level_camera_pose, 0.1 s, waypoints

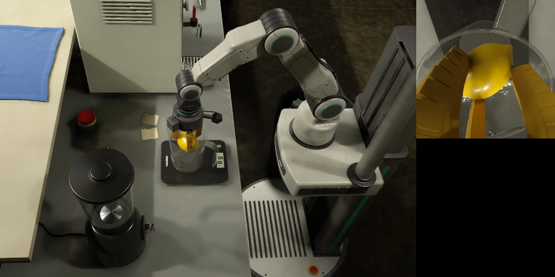R -3 1091 818, 0 100 0, 15 0 -99, 54. Camera 1223, 4 80 60, 100 -6 0
R499773455500600500515500401054

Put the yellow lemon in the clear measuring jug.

R499774455500600500514500401049
